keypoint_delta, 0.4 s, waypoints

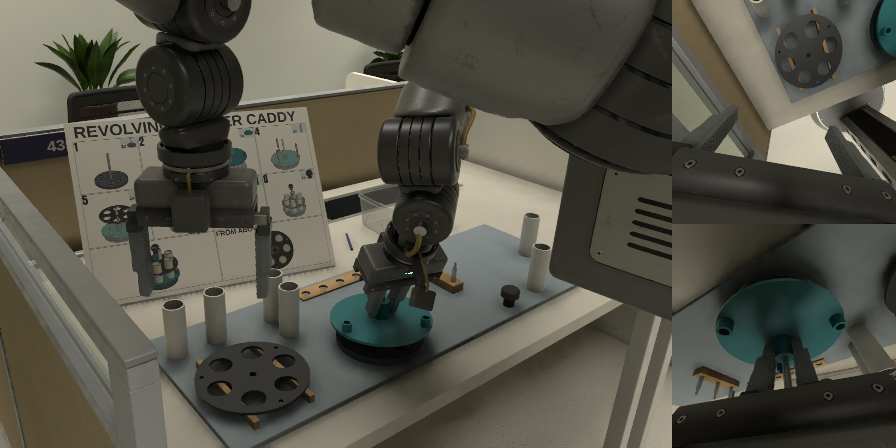R 78 452 764, -18 90 39, -92 -1 -40, 21. L -129 314 567, 0 100 0, 100 0 0, 110. Base. Camera 1268, 1 39 92, 100 -3 0

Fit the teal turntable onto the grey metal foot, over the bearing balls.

R502515494489496505506497513 L501499500 B500500499
